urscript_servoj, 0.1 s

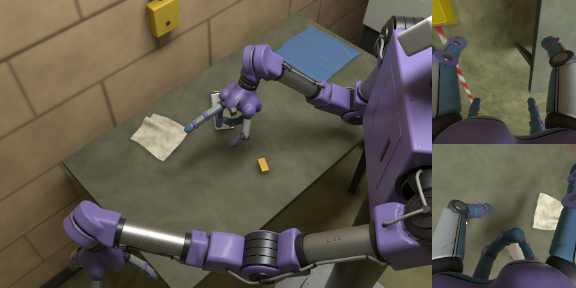R joints 1 16 129 83 -134 126, 487 -219 136, 31 30 -90, 55 -83 -9, 80, tips 0 -50 179, 146 0 157, 0 50 179, 27 0 119. L joints 49 0 55 48 -131 138, 736 258 92, 0 0 -100, 0 -100 0, 195, tips 0 110 179, 110 0 179, 0 -110 179, -110 0 179. Camera 365 681 1244, 11 -61 -79, -99 -14 -3
servoj([0.0132, 0.2741, 2.2479, 1.4485, -2.3327, 2.1951]) # right
rq_move(150) # right
set_thumb([0.000, -0.050, 0.179]) # right
set_index([0.146, 0.000, 0.157]) # right
set_middle([0.000, 0.050, 0.179]) # right
set_ring([0.027, 0.000, 0.119]) # right
servoj([0.8515, 0.0000, 0.9616, 0.8299, -2.2834, 2.4005]) # left
rq_move(0) # left
set_thumb([0.000, 0.110, 0.179]) # left
set_index([0.110, 0.000, 0.179]) # left
set_middle([0.000, -0.110, 0.179]) # left
set_ring([-0.110, 0.000, 0.179]) # left

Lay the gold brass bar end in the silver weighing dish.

servoj([-0.0768, 0.3263, 2.2966, 1.5793, -2.3870, 2.3649]) # right
set_thumb([0.000, -0.049, 0.179]) # right
set_index([0.146, 0.000, 0.158]) # right
set_ring([0.026, 0.000, 0.115]) # right
servoj([0.8506, -0.0002, 0.9634, 0.8300, -2.2844, 2.4012]) # left
